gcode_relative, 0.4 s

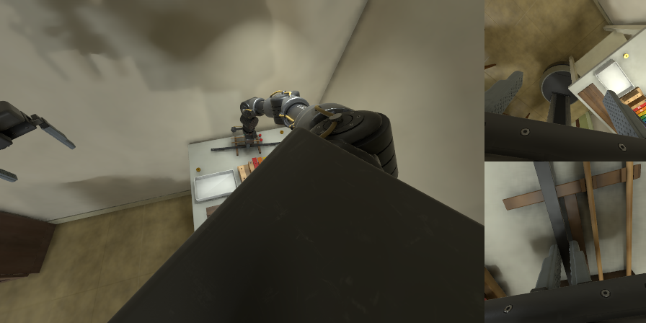R 482 -545 26, 0 1 -100, 75 -67 -1, 13. L 589 102 503, 0 0 -100, 0 -100 0, 110. Base. Head -49 57. Camera 96 -53 818, 36 -41 -84, -75 -66 0

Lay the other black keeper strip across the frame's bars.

T1 G91 G1 X0.3 Y-0.3 Z5.0 A0.0 B0.0 C0.0 S8.5
